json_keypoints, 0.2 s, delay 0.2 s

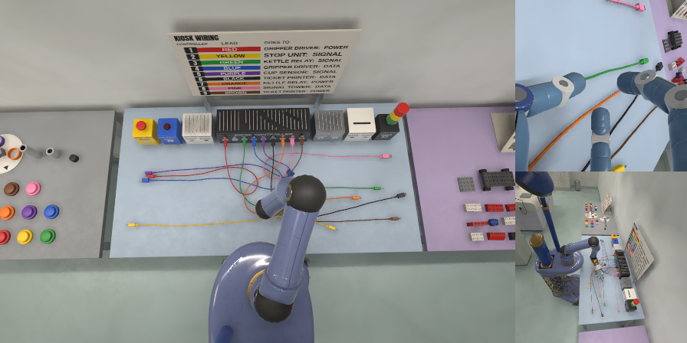R 435 -184 87, 39 -77 -50, -68 -61 41, 32, tips 0 -24 146, 21 12 147, -21 12 147. Base. Camera 189 39 1264, 26 0 -97, -3 -100 0
{"arm": {"points": [388.6, -91.5, 147.1, 452.6, -168.6, 76.1, 417.2, -200.2, 97.5], "thumb": [0.0, -23.8, 146.4], "index": [20.9, 12.3, 147.1], "middle": [-21.2, 11.6, 146.9]}, "base": [0.0, 0.0, 0.000]}

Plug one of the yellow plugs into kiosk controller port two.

{"arm": {"points": [363.4, -97.6, 141.4, 386.9, -190.4, 64.5, 341.2, -204.6, 85.5], "index": [21.0, 12.4, 147.0], "middle": [-21.1, 11.6, 146.9]}, "base": [0.3, 0.0, 0.000]}
